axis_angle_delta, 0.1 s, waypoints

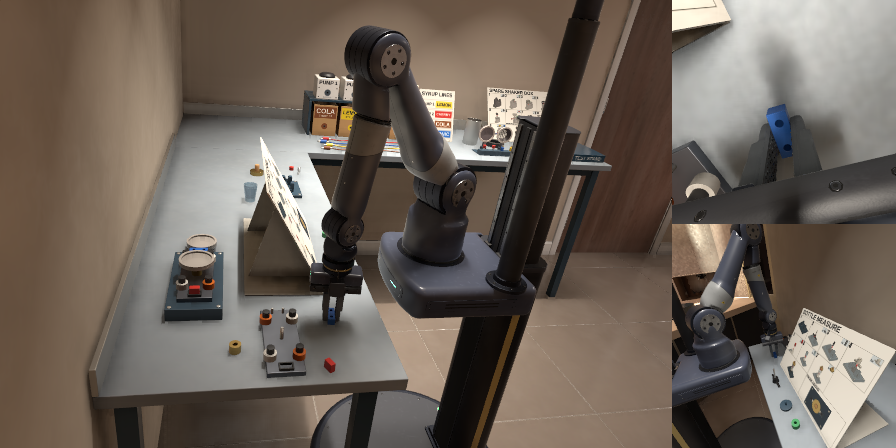R 314 96 13, 0 -1 -100, -99 14 0, 15. Base. Camera 554 989 676, -22 -88 -43, -98 19 11

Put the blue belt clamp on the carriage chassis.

position: 0.0 0.0 0.4; rotation: 0.62 -0.69 0.38 0.1; gripper: 0.0
base: 0.1 0.0 0.0
